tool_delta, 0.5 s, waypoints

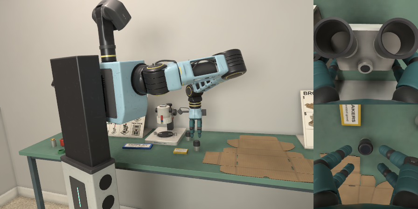R 177 386 1086, 0 100 0, 25 0 97, 44, tips 19 -30 131, 19 30 131, -19 30 131, -19 -30 131. L -571 438 1557, 0 100 0, -94 0 33, 94, tips 18 54 131, 19 -56 132, -19 -56 132, -19 54 131. Base. Camera 1262, -1 20 98, 100 7 0

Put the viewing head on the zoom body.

R500499500500500500500t500500500i500500500m500500500r500500500 L499509466500500500485t500473500i500541498m500542498r500459497 B500500500
